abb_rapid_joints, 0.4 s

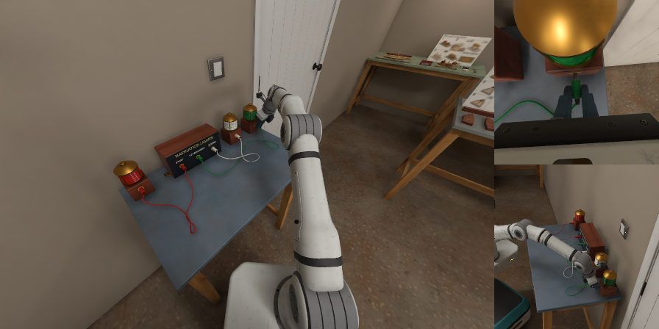R joints -6 54 48 19 61 -50, 833 145 58, 27 32 -91, 76 -65 0, 14. Torso joints 380. Base. Camera 5 155 565, 71 5 -70, 7 -100 0
MoveAbsJ [-6.0,54.3,48.1,19.3,60.5,-50.4], vmax, fine, tool0;
g_MoveTo 13.6;
Set_torso [380.3];
Set_base [0.0,0.0,0.0];

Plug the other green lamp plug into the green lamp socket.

MoveAbsJ [-6.8,57.4,42.6,19.8,61.8,-49.6], vmax, fine, tool0;
g_MoveTo 0.0;
Set_base [-0.1,0.0,0.0];
